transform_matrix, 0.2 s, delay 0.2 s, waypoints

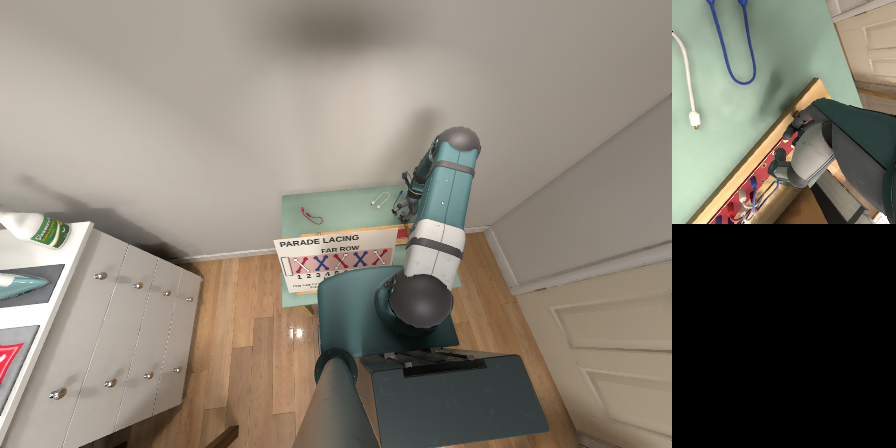R 459 -150 69, -26 74 -62, -30 -67 -68, 8, tips 18 30 106, 18 63 108, 7 43 74. Base. Head -6 63. Camera 3 166 965, 45 -4 -89, -10 -100 0
matrix: 0.916 -0.302 -0.263 0.459 -0.008 -0.671 0.741 -0.150 -0.401 -0.677 -0.617 0.069; gripper: 0.008; thumb: 0.018 0.030 0.106; index: 0.018 0.063 0.108; middle: 0.007 0.043 0.074
base: 0.000 0.000 0.000
head: -0.098 1.101

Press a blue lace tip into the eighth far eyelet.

matrix: 0.894 0.296 -0.336 0.496 0.444 -0.689 0.573 -0.184 -0.062 -0.662 -0.747 0.059; index: 0.017 0.064 0.107; middle: 0.007 0.044 0.073
base: 0.000 0.000 0.001
